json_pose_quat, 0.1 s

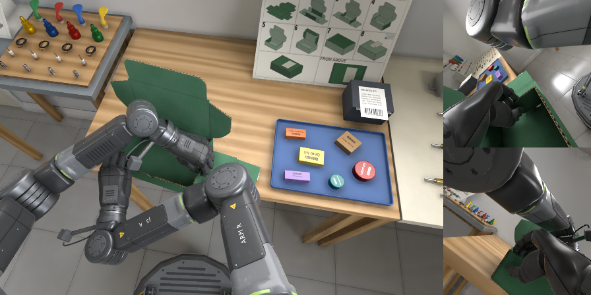R 412 145 866, 77 8 -63, 63 5 77, 28, tips 15 25 124, 21 68 125, 4 68 125, -12 69 121, -28 71 110. L 417 -67 842, -3 -10 -99, 26 96 -10, 0, tips 18 -47 122, 22 -60 123, 4 -51 123, -12 -53 120, -27 -60 109. Base. Camera 134 -151 1528, 46 3 -89, 4 -100 -1
{"right": {"position": [0.412, 0.145, 0.866], "rotation": [0.285, 0.610, 0.667, 0.319], "gripper": 0.028, "thumb": [0.015, 0.025, 0.124], "index": [0.021, 0.068, 0.125], "middle": [0.004, 0.068, 0.125], "ring": [-0.012, 0.069, 0.121], "little": [-0.028, 0.071, 0.110]}, "left": {"position": [0.417, -0.067, 0.842], "rotation": [0.008, -0.134, -0.990, 0.051], "gripper": 0.000, "thumb": [0.018, -0.047, 0.122], "index": [0.022, -0.060, 0.123], "middle": [0.004, -0.051, 0.123], "ring": [-0.012, -0.053, 0.120], "little": [-0.027, -0.060, 0.109]}, "base": [0.000, 0.000, 0.000]}

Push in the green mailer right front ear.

{"right": {"position": [0.410, 0.146, 0.866], "rotation": [0.285, 0.610, 0.670, 0.313], "gripper": 0.034, "thumb": [0.014, 0.017, 0.124], "index": [0.021, 0.064, 0.123], "middle": [0.004, 0.077, 0.125], "ring": [-0.012, 0.077, 0.121], "little": [-0.028, 0.079, 0.110]}, "left": {"rotation": [0.008, -0.133, -0.990, 0.051], "thumb": [0.012, -0.051, 0.120], "index": [0.021, -0.044, 0.117], "middle": [0.001, -0.058, 0.126], "ring": [-0.012, -0.052, 0.119]}}
